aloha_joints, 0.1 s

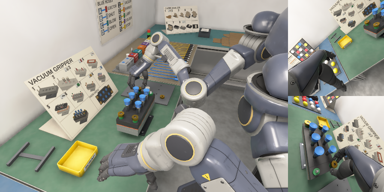R joints -45 64 70 94 -25 -104 -76, 527 -105 938, 0 0 -100, 67 74 0, 27, tips 16 25 125, 24 67 125, 6 67 126, -9 40 58, -22 41 52. L joints -74 -65 113 130 74 -87 14, 335 357 999, 0 0 -100, -100 0 0, 96, tips 15 12 123, 21 -106 124, 4 -106 125, -13 -107 122, -28 -104 102. Torso joints 556. Base. Camera 210 572 1411, 32 -75 -57, -92 -40 0
[-1.285, -1.134, 1.977, 2.276, 1.287, -1.526, 0.248, 1.00, 0.015, 0.012, 0.123, 0.021, -0.106, 0.124, 0.004, -0.106, 0.125, -0.013, -0.107, 0.122, -0.028, -0.104, 0.102, -0.780, 1.111, 1.219, 1.632, -0.434, -1.816, -1.324, 0.28, 0.016, 0.025, 0.125, 0.024, 0.067, 0.125, 0.006, 0.067, 0.126, -0.009, 0.040, 0.058, -0.022, 0.041, 0.052, 0.556, 0.000, 0.000, 0.000]

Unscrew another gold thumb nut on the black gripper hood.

[-1.284, -1.134, 1.977, 2.276, 1.288, -1.526, 0.248, 1.00, 0.015, 0.012, 0.123, 0.021, -0.106, 0.124, 0.004, -0.106, 0.125, -0.013, -0.107, 0.122, -0.028, -0.104, 0.102, -0.780, 1.111, 1.219, 1.632, -0.434, -1.816, -1.324, 0.38, 0.015, 0.021, 0.125, 0.024, 0.072, 0.125, 0.006, 0.072, 0.126, -0.010, 0.040, 0.062, -0.021, 0.040, 0.056, 0.556, 0.000, 0.000, 0.000]
